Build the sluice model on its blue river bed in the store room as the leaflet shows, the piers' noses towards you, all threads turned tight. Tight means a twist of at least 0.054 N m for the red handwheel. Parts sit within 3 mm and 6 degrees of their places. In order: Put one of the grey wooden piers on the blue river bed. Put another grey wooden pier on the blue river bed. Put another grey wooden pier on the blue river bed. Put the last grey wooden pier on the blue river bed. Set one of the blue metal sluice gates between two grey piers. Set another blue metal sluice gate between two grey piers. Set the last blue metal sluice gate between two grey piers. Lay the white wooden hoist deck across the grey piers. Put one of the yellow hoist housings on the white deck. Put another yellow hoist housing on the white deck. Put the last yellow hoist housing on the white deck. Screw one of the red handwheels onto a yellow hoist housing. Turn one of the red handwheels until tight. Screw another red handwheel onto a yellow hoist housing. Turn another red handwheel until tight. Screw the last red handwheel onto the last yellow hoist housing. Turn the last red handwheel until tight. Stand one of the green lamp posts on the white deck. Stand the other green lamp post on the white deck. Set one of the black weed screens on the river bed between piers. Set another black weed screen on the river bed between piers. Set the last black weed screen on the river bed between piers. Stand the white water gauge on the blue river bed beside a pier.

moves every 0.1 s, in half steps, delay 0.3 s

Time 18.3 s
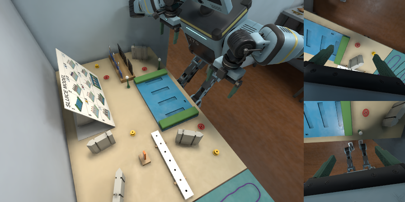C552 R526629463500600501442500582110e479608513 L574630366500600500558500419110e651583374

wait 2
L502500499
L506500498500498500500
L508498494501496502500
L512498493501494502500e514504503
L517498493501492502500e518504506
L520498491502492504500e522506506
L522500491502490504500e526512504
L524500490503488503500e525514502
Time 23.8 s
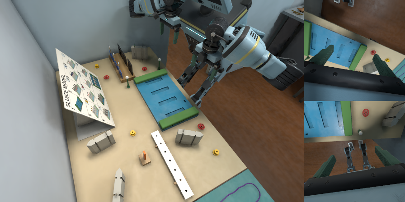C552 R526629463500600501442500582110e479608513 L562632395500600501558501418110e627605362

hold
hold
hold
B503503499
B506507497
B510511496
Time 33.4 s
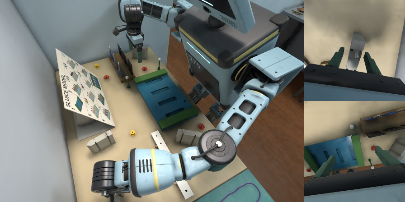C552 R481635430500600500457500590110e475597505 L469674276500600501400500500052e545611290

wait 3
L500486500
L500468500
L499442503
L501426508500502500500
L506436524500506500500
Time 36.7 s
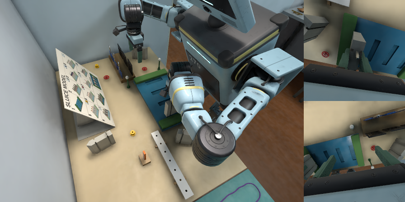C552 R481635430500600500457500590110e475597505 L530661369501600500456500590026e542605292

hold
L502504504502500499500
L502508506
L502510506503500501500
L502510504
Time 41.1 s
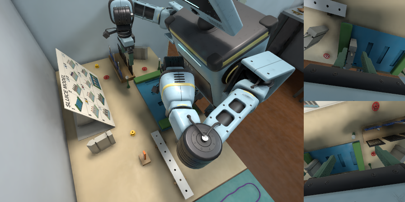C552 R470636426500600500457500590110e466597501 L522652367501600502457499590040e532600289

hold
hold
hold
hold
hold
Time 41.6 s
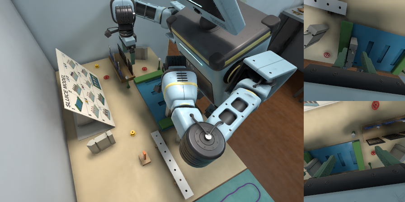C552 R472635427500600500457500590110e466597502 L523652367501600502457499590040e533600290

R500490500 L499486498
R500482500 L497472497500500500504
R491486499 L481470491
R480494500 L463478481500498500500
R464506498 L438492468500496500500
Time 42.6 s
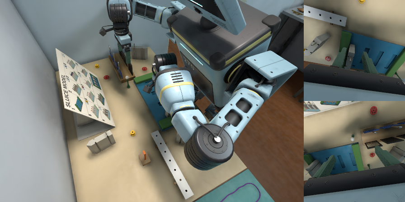C552 R465634427500600500457500590110e466598501 L511646360501600502455499589044e536598287

L402510449499496503500e488506512
L404510448501494502505e483504516
L404510450
L402510449499496503500
L403510450499496503500
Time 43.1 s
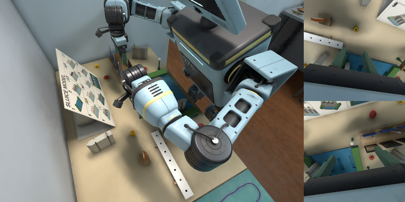C552 R462635426500600500457500590110e466598501 L484649346500600501452499588047e535600287

L403508450499496503504
L410508452499496503500
L416508458499496503500e460494559
L436506469499496503500
L456502480
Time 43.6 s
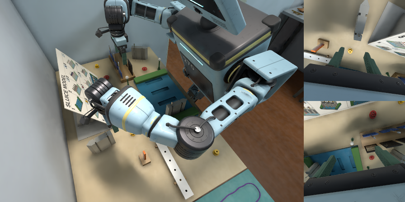C552 R462635426500600500457500590110e466598501 L457652332500600502448499585056e527601297

L476502491
hold
hold
L499500498
hold
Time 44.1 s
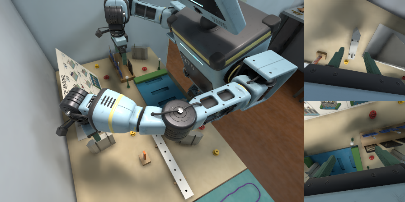C552 R462635426500600500457500590110e466598501 L443654324500600501446499584056e519601309

L497510499498498501500
L497522499498496501500
L498542496
L498560496500498500500
L497566499
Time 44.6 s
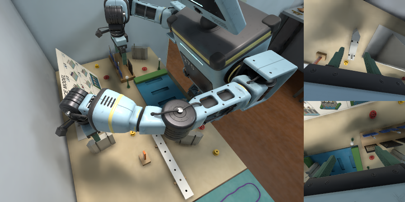C552 R462635426500600500457500590110e466598501 L442654324499600501445499584056e519601309

L500562500
R500500500 L500546500
L499530498
L500516500
hold
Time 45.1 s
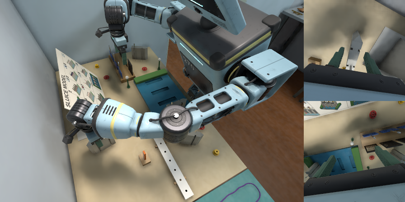C552 R462635426500600500457500590110e466598501 L442669323499600500444499583056e519609310

hold
L500500500500500500460
L500500500500500500460
L500500500500500500460
L500500500500500500460
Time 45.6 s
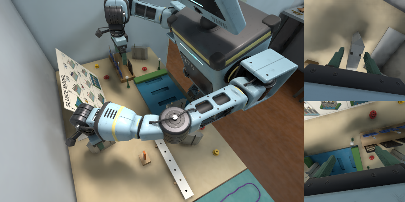C552 R462635426500600500457500590110e466598501 L442674323499600500444499583056e519612311

hold
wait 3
L500488500
L500472500
L500448500e498468494
L500436500e498460494
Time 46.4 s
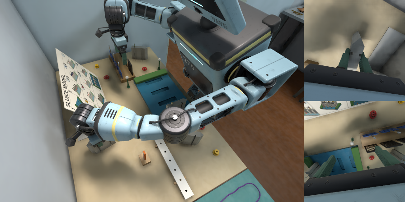C552 R462635426500600500457500590110e466598501 L442674323499600500444499583026e519612311

L500444500
L501464502
L500482500
hold
hold
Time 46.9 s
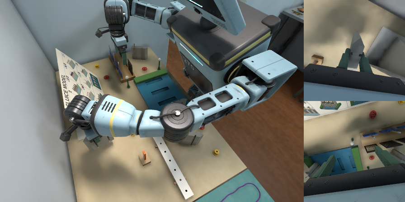C552 R462635426500600500457500590110e466599501 L442661323498600500444499583026e519605309

hold
B497501500
B489505500
B477510500
L507494501500500500500 B465515501
B456520501
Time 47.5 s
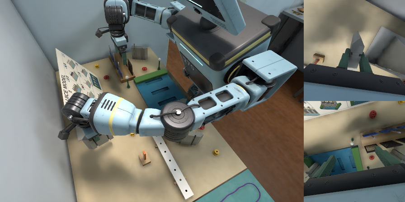C552 R462635426500600500457500590110e466598501 L442659323499600500444499583026e519604309

B450523501
B445524501
B444524501
B445524500
B450523500
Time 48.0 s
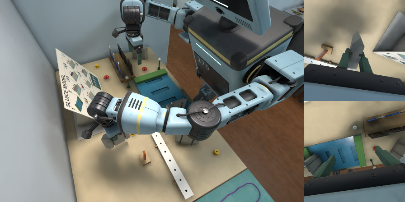C552 R484635427500600500457500590110e488598501 L464659324499600500444499583026e541604310

L499500498 B457520501
B465516501
B475511500
B487505500
hold
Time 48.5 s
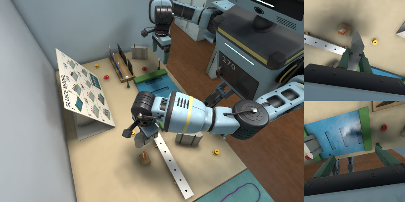C552 R516635427500600500456500590110e519598502 L496659324499600500444499583026e573604310

hold
hold
hold
hold
hold
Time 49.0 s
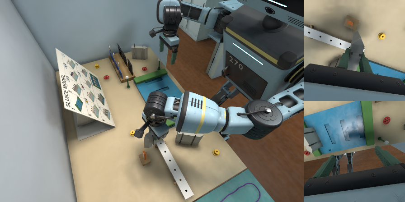C552 R523635427500600500456500590110e526598502 L503659324499600500444499583026e580604311

hold
hold
hold
R501488502 L500484500
R500476504 L500466500
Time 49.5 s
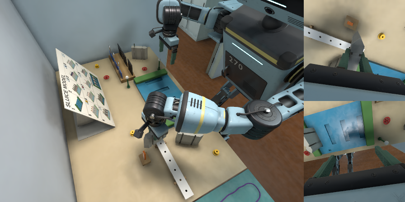C552 R523635427500600500456500590110e526598502 L503659324499600500444499583026e580604311

R499472513 L501438502
R497476528 L502420504500498500500
R493490551 L500418511500490500500
R488508573 L498434520500480500500
R485518587 L493458535500466500500
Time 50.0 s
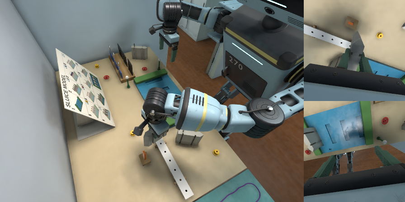C552 R523631429500600500456500590110e527597503 L503652324499600500444499583026e580600311

R486518593 L492478547500452500500
R485516591 L491492554502442499500e486490534
R487514582 L490498559502438499500e484490539
R490512559 L493500560499436498500
R493508535 L495500559500436500500
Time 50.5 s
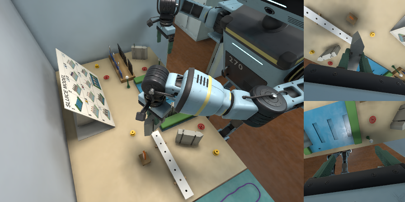C552 R520633448500600500456500590110e539600520 L502637332499600500424499565026e578593316

R498504516 L498502557500436500500
L502502556502436499500
L505500557502434499500
L508500555502434499500
L512500554500434500500e498494512
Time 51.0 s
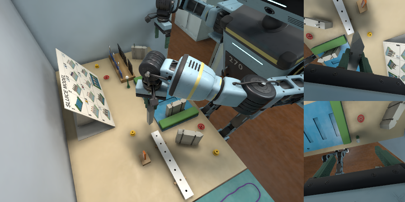C552 R518635462500600500456500590110e550601529 L501637348499600500400499510026e575592326

L516500552500436500500e498492510
L518500553502434499500e501498506
L522500551502434499500e500498504
L525502548502436499500
L527500547500434500500
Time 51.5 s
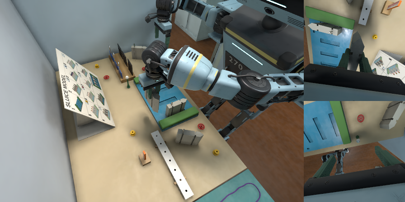C552 R518635462500600500456500590110e550601529 L504637363499600500414499450026e574592331

R500500500 L531500548500434500500
L535500546502434499500
L539500544502434499500
L540500544502436499500e501494497
L542502543502436499500e500488500
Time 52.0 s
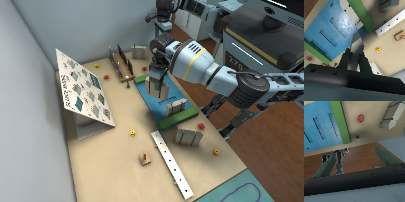C552 R518635462500600500456500590110e550601529 L511637377499600500460500409026e574592331

L543504540499436498500
L537514534500446500500
L529530527502458499500
L518556516502472499500
L510576509500484500500
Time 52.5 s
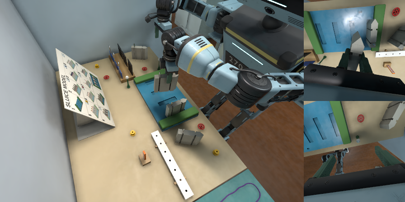C552 R518635462500600500456500590110e550600529 L522638389499600500520501402026e574591331

L503586503
L500586500e496542502
L500566500e500530500
L500540500e500520500
L500518500
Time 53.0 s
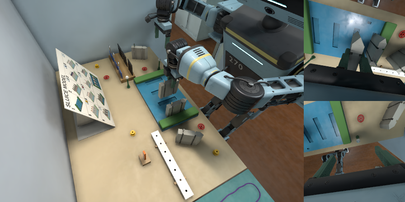C552 R518635462500600500456500590110e550600529 L527655393499600501543501410026e573600330

hold
hold
hold
L500502500
L500508500
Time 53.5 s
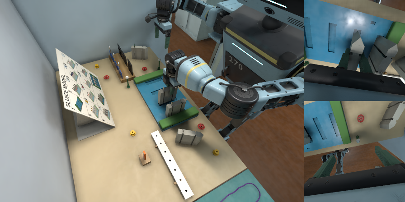C552 R518635462500600500456500590110e550601529 L527665393499600501543501410026e573605330

L500510500499500498500
L502508499
hold
hold
hold
